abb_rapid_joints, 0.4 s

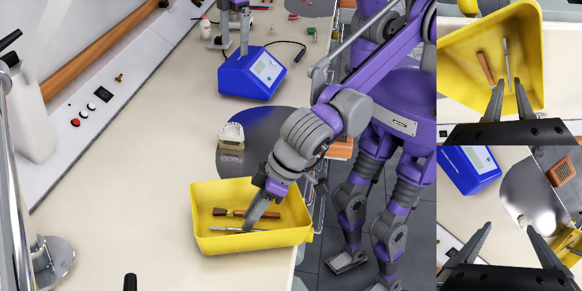R joints -4 20 86 0 86 4, 537 -140 241, 0 0 -100, 0 100 0, 80. L joints 11 54 103 20 70 -52, 742 242 38, 33 -26 -91, 61 79 0, 22. Torso joints 332. Camera 1113 800 682, -40 -72 -56, -86 50 -3
T_ROB_R: MoveAbsJ [-4.0,20.1,85.9,-0.3,86.0,3.9], vmax, fine, tool0;
T_ROB_R: g_MoveTo 80.0;
T_ROB_L: MoveAbsJ [10.6,54.0,103.3,20.3,70.1,-52.5], vmax, fine, tool0;
T_ROB_L: g_MoveTo 21.7;
Set_torso [332.0];

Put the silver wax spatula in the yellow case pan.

T_ROB_R: MoveAbsJ [-4.0,20.1,86.0,-0.3,86.0,3.9], vmax, fine, tool0;
T_ROB_L: MoveAbsJ [10.9,45.9,97.6,20.3,70.2,-52.8], vmax, fine, tool0;
T_ROB_L: g_MoveTo 42.6;
